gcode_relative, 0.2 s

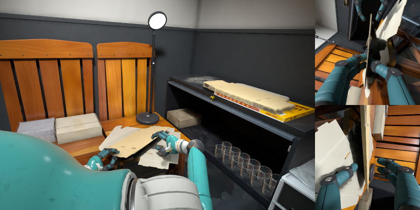R 716 -138 116, 53 77 -35, 15 32 94, 45, tips 0 -31 145, 12 30 147, -12 30 146. L 620 45 84, 91 -42 -1, -14 -27 -95, 0, tips 0 7 145, 12 -6 146, -12 -6 146. Base. Camera -41 -242 626, 92 13 -37, 17 -98 5

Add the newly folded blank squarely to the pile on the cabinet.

T1 G91 G1 X0.0 Y0.0 Z0.0 A0.0 B0.0 C0.0 S44.9
T2 G91 G1 X0.9 Y0.0 Z0.2 A-0.2 B-0.1 C-0.1 S0.0
